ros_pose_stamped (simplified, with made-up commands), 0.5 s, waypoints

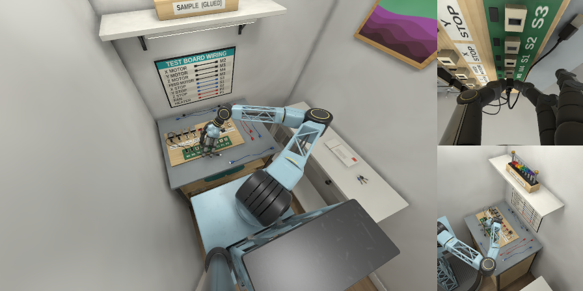R 548 78 73, -5 59 -81, -100 -1 5, 9, tips 0 -18 175, 30 99 175, 0 14 178, -30 99 175. Base. Camera 5 177 898, 50 -20 -84, -37 -93 0
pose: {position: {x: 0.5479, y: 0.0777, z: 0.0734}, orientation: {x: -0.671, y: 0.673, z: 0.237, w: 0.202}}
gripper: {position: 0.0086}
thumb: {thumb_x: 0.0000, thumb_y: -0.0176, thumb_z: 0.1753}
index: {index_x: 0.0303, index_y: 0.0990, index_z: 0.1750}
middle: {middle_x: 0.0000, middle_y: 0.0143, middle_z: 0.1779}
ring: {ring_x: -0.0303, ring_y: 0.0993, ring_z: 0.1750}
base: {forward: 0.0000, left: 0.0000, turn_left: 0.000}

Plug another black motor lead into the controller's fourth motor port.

pose: {position: {x: 0.5480, y: 0.0776, z: 0.0734}, orientation: {x: -0.671, y: 0.673, z: 0.237, w: 0.202}}
gripper: {position: 0.0000}
thumb: {thumb_x: 0.0000, thumb_y: -0.0012, thumb_z: 0.1684}
index: {index_x: 0.0303, index_y: 0.0989, index_z: 0.1751}
middle: {middle_x: 0.0000, middle_y: -0.0117, middle_z: 0.1658}
ring: {ring_x: -0.0303, ring_y: 0.0991, ring_z: 0.1751}
base: {forward: 0.0001, left: 0.0000, turn_left: -0.001}
